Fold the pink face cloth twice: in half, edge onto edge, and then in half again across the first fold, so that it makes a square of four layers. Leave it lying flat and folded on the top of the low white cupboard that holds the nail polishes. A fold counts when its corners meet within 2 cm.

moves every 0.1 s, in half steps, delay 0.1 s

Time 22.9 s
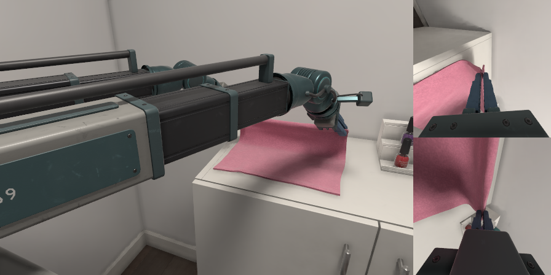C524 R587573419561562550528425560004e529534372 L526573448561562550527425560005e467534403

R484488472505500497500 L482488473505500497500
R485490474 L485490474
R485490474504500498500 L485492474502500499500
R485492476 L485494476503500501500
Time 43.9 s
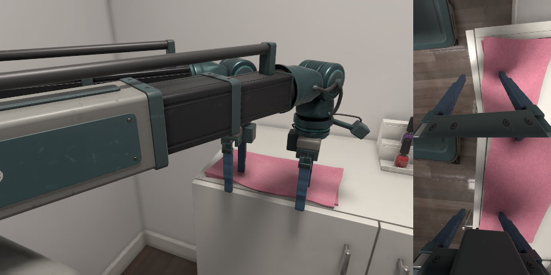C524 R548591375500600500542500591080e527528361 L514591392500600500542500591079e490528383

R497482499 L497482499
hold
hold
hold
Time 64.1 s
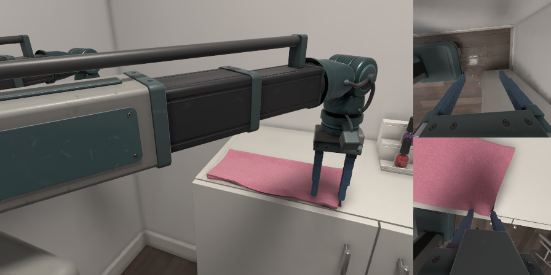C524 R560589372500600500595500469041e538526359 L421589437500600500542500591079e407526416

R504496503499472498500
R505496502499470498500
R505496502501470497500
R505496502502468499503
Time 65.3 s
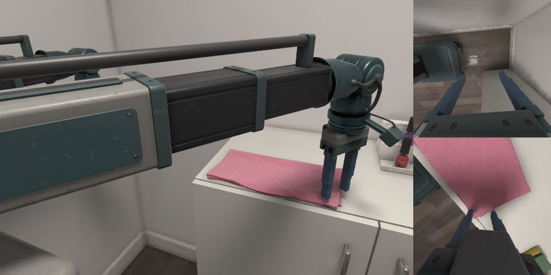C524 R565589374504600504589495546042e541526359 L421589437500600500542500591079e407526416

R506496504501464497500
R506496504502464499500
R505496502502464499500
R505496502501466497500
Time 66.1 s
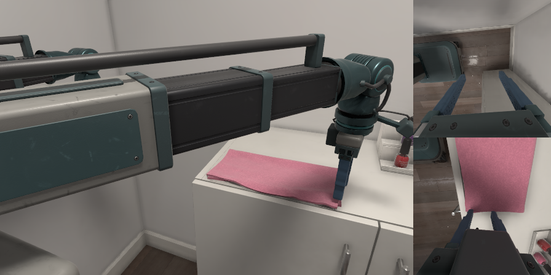C524 R568588376504600507554492584042e544526359 L421589437500600500542500591079e407526416

R503496501500476500500
R503496501500478500500
R503496501502482499500
R503496501501486497500
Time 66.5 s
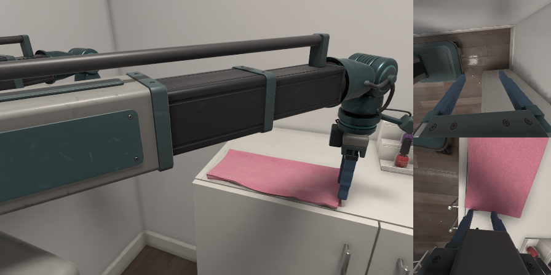C524 R569588376503600508537491592042e545526359 L421589437500600500542500591079e407526416

R500496500499488498500
R498496501500490500500
hold
R499496498500498500500
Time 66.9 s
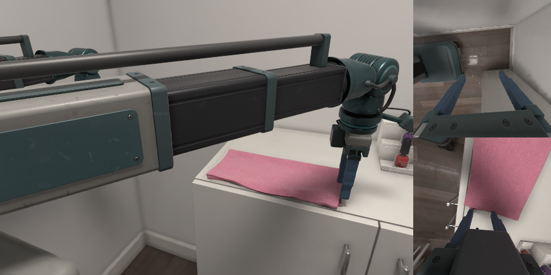C524 R570588377503600509530491595042e546526359 L421589437500600500542500591079e407526416

hold
hold
R502496499
R502496499498500501500
R502496499
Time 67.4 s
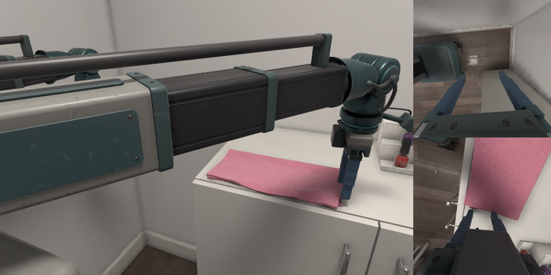C524 R570588377503600508529491595042e546526359 L421589437500600500542500591079e407526416

R502496499497500499500
R501496497
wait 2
R499496498
R499498498 L497498499
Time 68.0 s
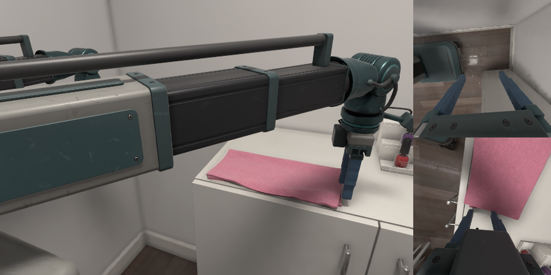C524 R571588377503600507529493595042e547526360 L421589437500600500542500591079e407526416

R499500498 L497500499
R497502499 L499502498
R497504499 L499504498
R497504499 L497506499
R499506498 L497506499
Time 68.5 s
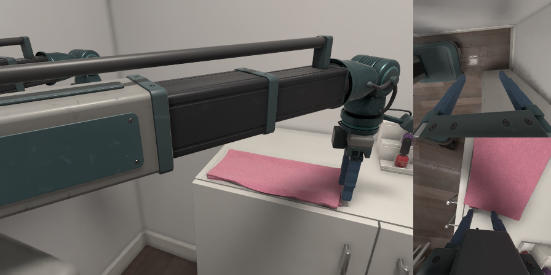C524 R571590377503600507529493595042e547527360 L421590437500600500542500591079e407527416

R500506500 L499506498
R499504498 L499506498
R497504499 L497504499
R497504499 L497504499
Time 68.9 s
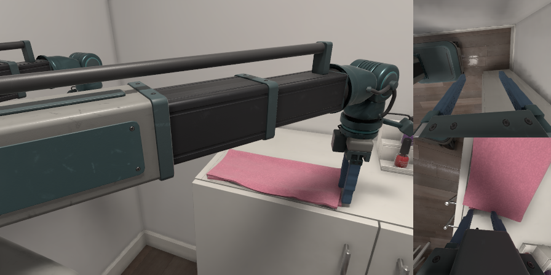C524 R571591377503600507529493595042e547529360 L421591437500600500542500591079e407529415

L499504498
R499500498
L497500499
hold
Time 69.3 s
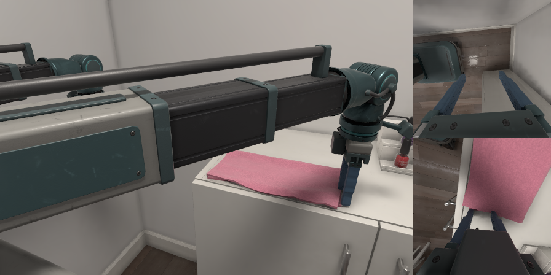C524 R571593377503600507529493595042e547530360 L421593437500600500542500591079e407530415

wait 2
R497498499
R497500499 L499500498
L499500498
hold
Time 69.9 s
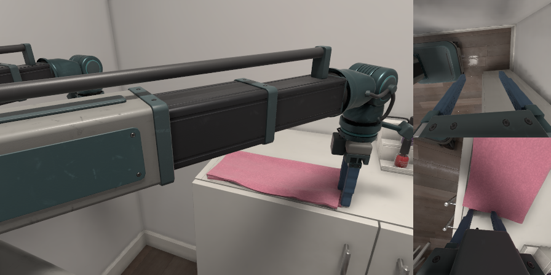C524 R571593377503600507529493595042e547530360 L421593437500600500542500591079e407530415

hold
R499498498500500500504
hold
R498498501500500500507
R499498503
R499498503500500500508
R499498503
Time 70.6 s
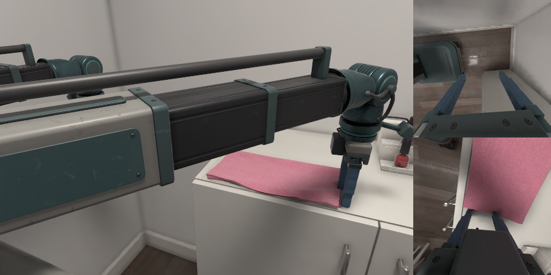C524 R571593377502600507529493595049e548530360 L421593437500600500542500591079e407530415

R499498503500500500504
R500498504
R502498504
R502498504
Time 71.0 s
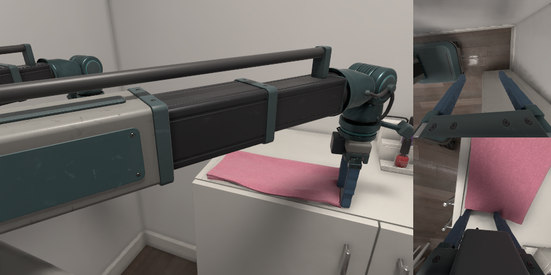C524 R571593378502600506529493595056e548530361 L421593437500600500542500591079e407530415

hold
hold
hold
R498494501 L499494498
R498480501e500484500 L499482498e500484500
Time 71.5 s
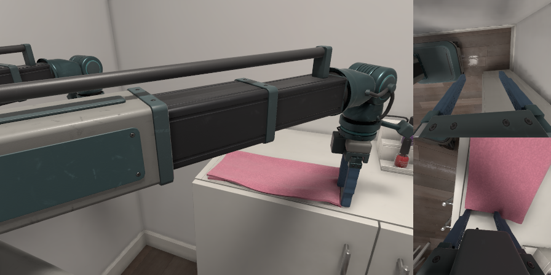C524 R571593378502600506529493595056e548530362 L421593437500600500542500591079e407530415

R498468501e500472500 L497468499e500472500
R499464498e500468500 L497466499e500468500
R499476498 L497476499
hold
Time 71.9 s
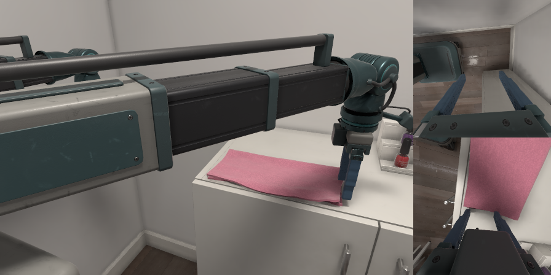C524 R571588378502600506529493595056e548525362 L421588437500600500542500591079e407525415

hold
hold
hold
R496496500500502500500 L502498499
R493496499500504500500 L505498497500502500500
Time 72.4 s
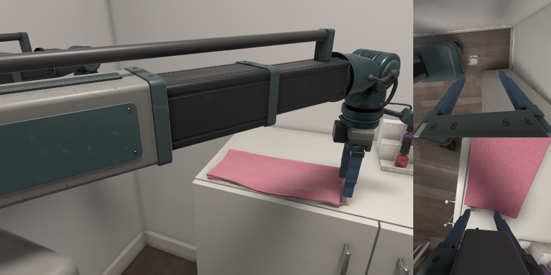C524 R572587378502600506529493595056e548524362 L421587437500600500542500591079e407524415

R489496501500506500500 L510498497499506498500
R487496502503508501500 L516498496497508499500
R484496504503510501500 L522498495497510499500
R480496506503514501503 L526498493497514499497
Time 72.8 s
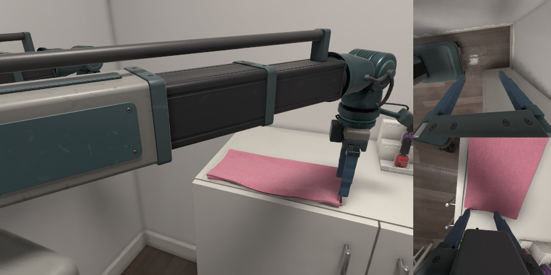C524 R570587379502600507533493594056e547524362 L423587436500600499545501589079e409524416

R475496508504516503500 L530498493497516499507
R472496507504518503500 L535498493497516499505
R471496508504520503495 L538496492496518497500
R469496509504522503494 L541496492496520497505
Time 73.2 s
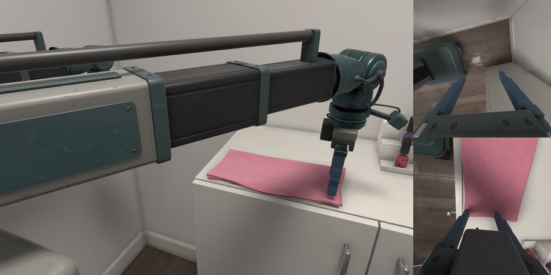C524 R565587381501600509545491589059e542524362 L431587435500600497555502583077e415524417

R465496511504524503500 L546496492496522497500
R463496512504526503500 L550498492495524498490
R462496513505526504500 L553496493495526498500
R462496513506528504500 L556496491495526498500
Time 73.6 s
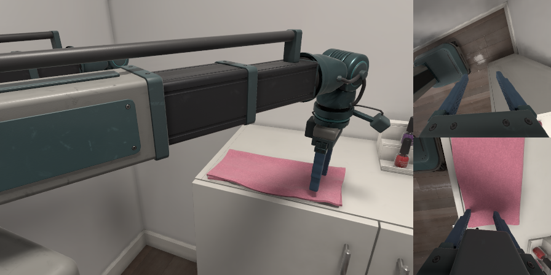C524 R558587383501599511560490579053e536524362 L441587434501600494569504573066e424524418

R460494514506530504500 L556496491494526496500
R457494513505530504497 L558496490494528496497
R457494513505530504500 L560496490494528496507
R457496513506532504500 L563496490495530498497
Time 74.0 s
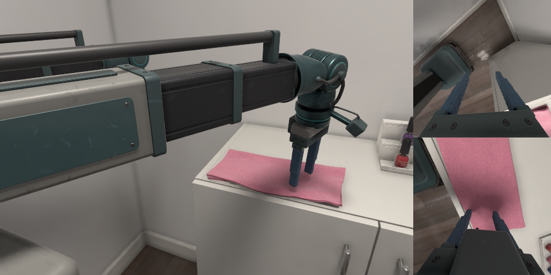C524 R549586386501599515577490563050e528524363 L454587432501599489582506557063e436524421

R455494514506532504500 L561496491495530498500
R454494515506532504500 L563494490494530496494
R455494517505532504500 L563494490494530496504
R455494517505532504496 L564496490494530496490
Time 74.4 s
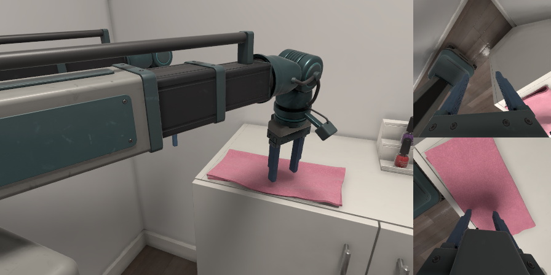C524 R540586390503598519590490542050e518524362 L468586430499599484593507536062e450524423

R456494516506532504500 L563496490494528496497
R455494514506532504500 L562494489494528496500
R457494513505530504505 L560494490495528498500
R458494515505530504500 L560494490495528498497
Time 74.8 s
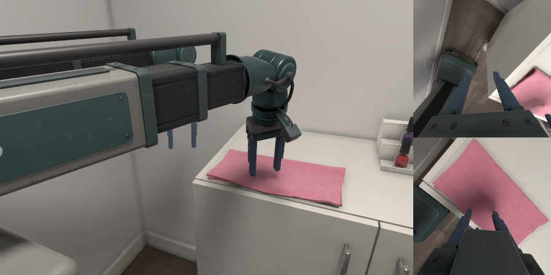C524 R530586393505597522598491518046e508524363 L483586428497598480599506514052e465524424

R458494515506530504500 L556494491494528496500
R459494512506528504500 L554494491494528496493
R462494513505526504500 L552494491496526497500
R464494514504526503503 L550494492496524497500
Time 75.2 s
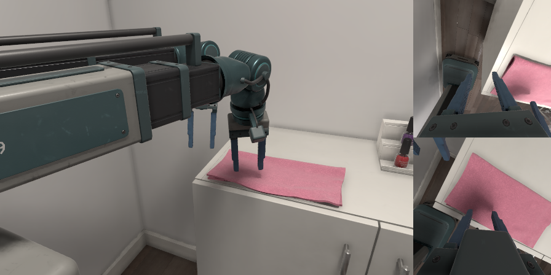C524 R521585397507597524600494495045e499524363 L496585426494597477600504491047e479524426

R465494511504524503500 L548494493496522497500
R467496510504522503497 L544494493495520498496
R471496510504522503500 L541496492495518498500
R471496510504520503500 L538496494496518497500
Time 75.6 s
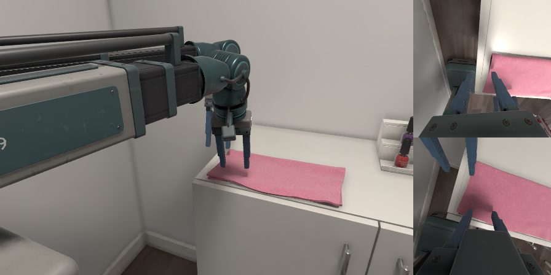C524 R514585399510596525597497476045e491524365 L507585425491596475597503474043e492524426

R474494507504516503500 L531494495497516499500
R478494505504514503500 L527494495497514499500
R482496505503512501500 L521496494499510498500
R486496503501508502500 L517496494499508498503
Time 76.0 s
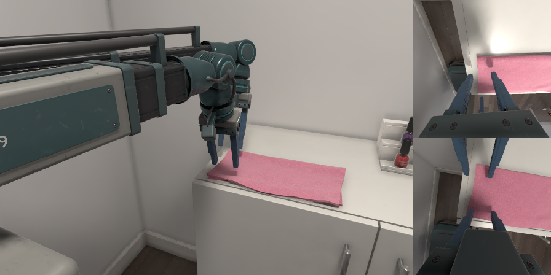C524 R509585401511596526593499463042e486524365 L515585424488596474593501462043e501524427

R489496501501506502500 L512496496499506498500
R494496501500504500503 L506496499500504500500
R496496500
L499496498500500500495
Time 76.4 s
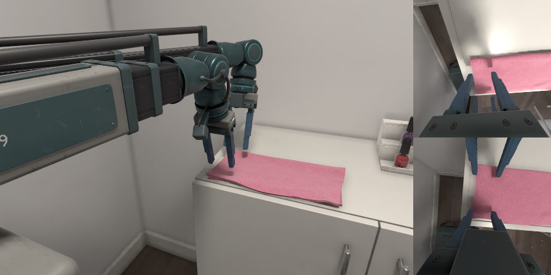C524 R507585402512596526591500458042e484524365 L518585423487596474591500458046e504524426

hold
R497496499500500500503
R497496499500500500496 L498496501500500500505
hold
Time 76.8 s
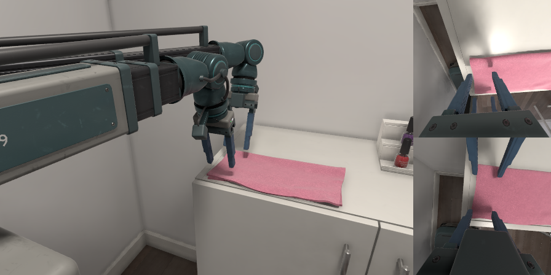C524 R507585402512596526591500458045e484524365 L518585423487596474591501458046e504524426

hold
hold
hold
hold
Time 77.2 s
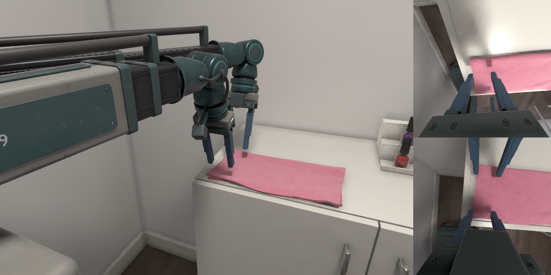C524 R507585402512596526591500458041e483524366 L518585423487596474591501458041e504524426

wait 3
R499498498 L497498499
R499500498 L497500499
R498502501 L499502498
R498504501 L499504498
R497504499 L497504499
R497504499 L497504499
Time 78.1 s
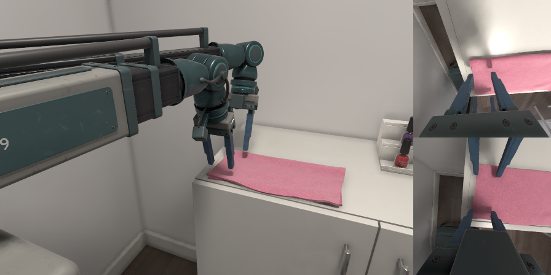C524 R507586402512596526591500458041e484526366 L518586423487596474591501458041e504526426

R497504499 L497504499
R499506498 L499506498
R499506498 L499506498
R497506499 L497506499
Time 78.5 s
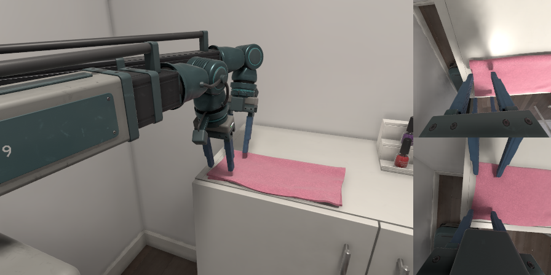C524 R507588402512596526591500458041e484527366 L518588423487596474591501458041e504527426

R497506499 L497506499
R497506499 L497506499
R499506498 L500506500
R499506498 L498506501
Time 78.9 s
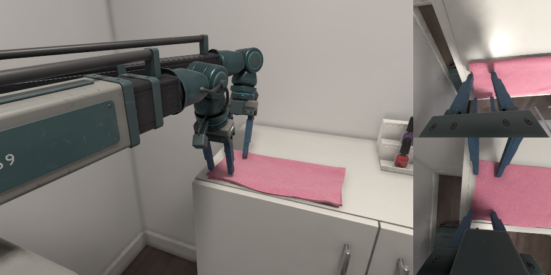C524 R507590402512596526591500458041e484529366 L518590423487596474591501458041e504529426

R497504499 L497504499
R497502499 L497502499
R498502501 L499502498
R498502501 L499502498
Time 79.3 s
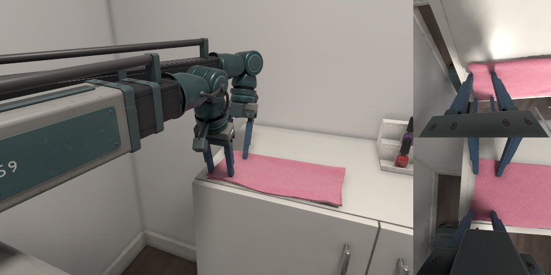C524 R507591402512596526591500458041e484531365 L518591423487596474591501458041e504531426

R497500499 L497500499
hold
hold
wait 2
R499500498 L499500498
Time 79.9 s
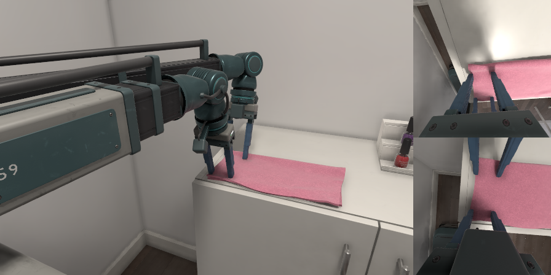C524 R507592402512596526591500458041e484532366 L518592423487596474591501458041e504532426

R499502498 L499502498
hold
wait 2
R497500499500500500494 L497500499500500500494
hold
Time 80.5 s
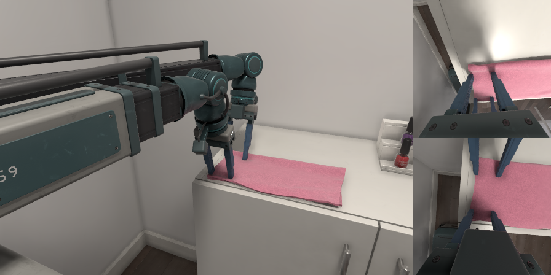C524 R507592402512596526591500458041e484532366 L518592423487596474591500458041e504532426

hold
hold
L499498498500500500490
hold
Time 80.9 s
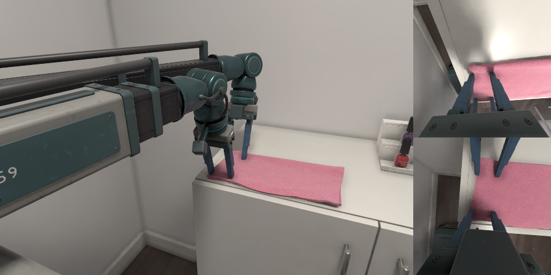C524 R507592402513595527591500458041e483533365 L518592423488596474591500458036e504533426

L498498501500500500509
hold
hold
hold
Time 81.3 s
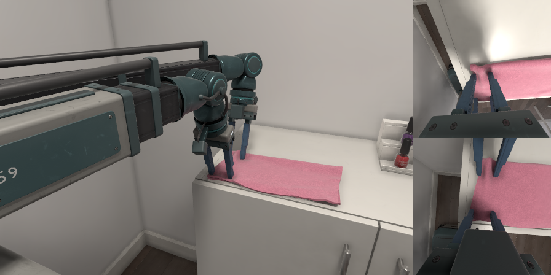C524 R507592402513595527591500458035e483533365 L518592423488596473591500458028e504533427

hold
hold
R500498500498500501497 L500498500502500499495
hold
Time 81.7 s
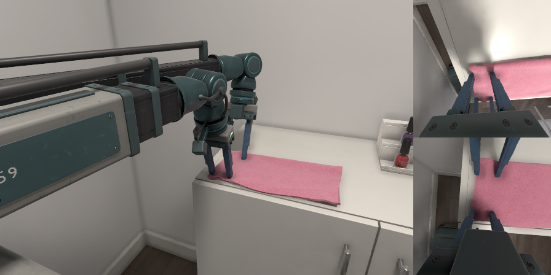C524 R506592402513596527591500458033e483533365 L518592423488596473591500458037e504533427

hold
hold
hold
hold
R500500500501500502495 L500500500500500500496
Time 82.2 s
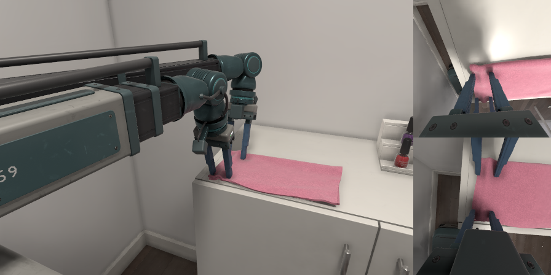C524 R507592402513596526591500458033e483532366 L518592423488596474591500458032e504532426

hold
R500498500500500500500
hold
hold
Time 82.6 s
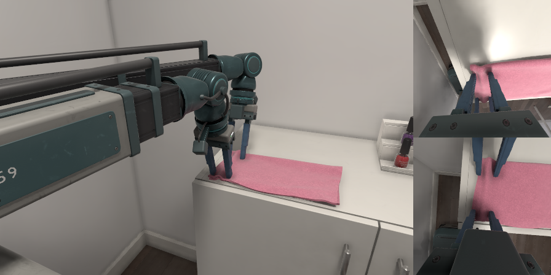C524 R507592402512596527591500458028e484533365 L518592423488596473591500458028e504533426

R498500501
R498500501500500500496 L500498500500500500496
hold
L500500500500500500496
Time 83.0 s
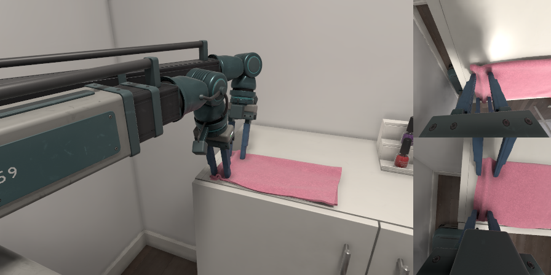C524 R507592402513595527591500458024e483533365 L518592423488596473591500458028e504533427

hold
hold
hold
R500500500498500501495 L498500501502500499495
hold
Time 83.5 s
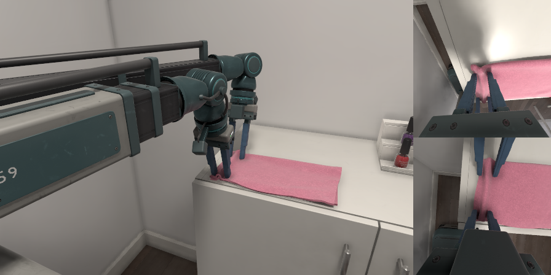C524 R507592402513595527591500458024e483533365 L518592423488596473591500458020e504533427

hold
L500498500501500502500
hold
L500498500500500500500
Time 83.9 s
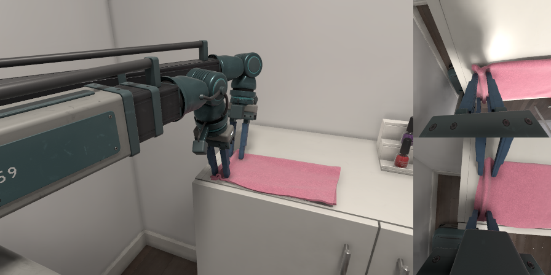C524 R507592402513596526591500458020e484533366 L518592423487596474591500458020e504533426

R498498501501500502496 L498498501500500500496
hold
hold
hold
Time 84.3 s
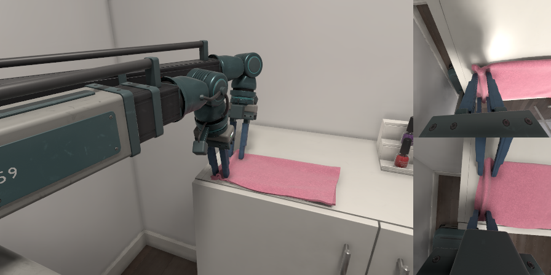C524 R507592402512595527591500458017e484533365 L518592423487596473591500458020e504533427

R500498500500500500500 L500498500500500500500
hold
R500498500500500500503
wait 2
R498500501498500501493 L498498501500500500494
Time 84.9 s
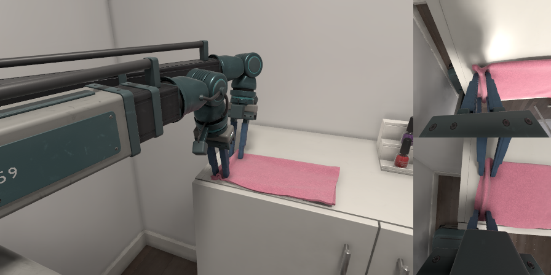C524 R507592402513595527591500458017e483533365 L518592423487595473591500458016e504533427

hold
R500498500500500500490
R500498500500500500490 L500500500
hold
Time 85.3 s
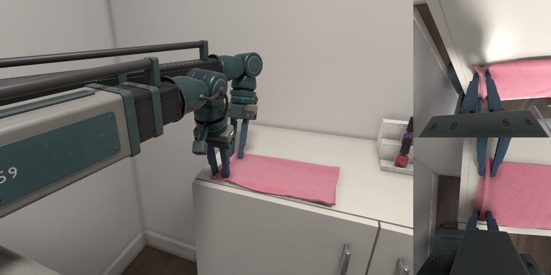C524 R507592402513595527591500458015e483533365 L518592423487595473591500458012e504533427

hold
R498498501500500500497 L500500500502500499496
R498498501500500500496
R498500501499500503495 L500498500500500500495
